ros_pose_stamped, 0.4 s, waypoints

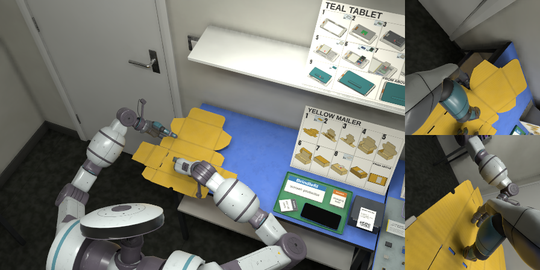R 704 28 825, 60 2 -80, 4 100 6, 71, tips 21 12 153, 30 104 154, 6 103 154. L 832 156 844, -8 -98 -17, -39 -12 91, 47, tips 21 -25 153, 30 -94 155, 6 -92 155. Base. Camera -277 -493 2487, 56 25 -79, 34 -94 -6
right_pose: {position: {x: 0.7041, y: 0.0280, z: 0.8247}, orientation: {x: 0.029, y: 0.949, z: 0.020, w: 0.314}}
right_gripper: {position: 0.0705}
right_thumb: {thumb_x: 0.0212, thumb_y: 0.0123, thumb_z: 0.1534}
right_index: {index_x: 0.0303, index_y: 0.1036, index_z: 0.1539}
right_middle: {middle_x: 0.0058, middle_y: 0.1028, middle_z: 0.1544}
left_pose: {position: {x: 0.8317, y: 0.1556, z: 0.8440}, orientation: {x: 0.742, y: -0.178, z: 0.100, w: 0.638}}
left_gripper: {position: 0.0473}
left_thumb: {thumb_x: 0.0208, thumb_y: -0.0250, thumb_z: 0.1531}
left_index: {index_x: 0.0299, index_y: -0.0935, index_z: 0.1548}
left_middle: {middle_x: 0.0061, middle_y: -0.0919, middle_z: 0.1547}
base: {forward: 0.0000, left: 0.0000, turn_left: 0.000}

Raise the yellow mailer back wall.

right_pose: {position: {x: 0.7053, y: 0.0290, z: 0.8160}, orientation: {x: 0.025, y: 0.952, z: 0.024, w: 0.303}}
right_gripper: {position: 0.0558}
right_thumb: {thumb_x: 0.0275, thumb_y: 0.0166, thumb_z: 0.1535}
right_index: {index_x: 0.0314, index_y: 0.1038, index_z: 0.1545}
right_middle: {middle_x: 0.0057, middle_y: 0.1027, middle_z: 0.1545}
left_pose: {position: {x: 0.8226, y: 0.1517, z: 0.8540}, orientation: {x: 0.719, y: -0.249, z: 0.164, w: 0.628}}
left_gripper: {position: 0.0425}
left_thumb: {thumb_x: 0.0210, thumb_y: -0.0242, thumb_z: 0.1532}
left_index: {index_x: 0.0300, index_y: -0.0864, index_z: 0.1540}
left_middle: {middle_x: 0.0061, middle_y: -0.0894, middle_z: 0.1547}
base: {forward: 0.0000, left: -0.0001, turn_left: 0.000}
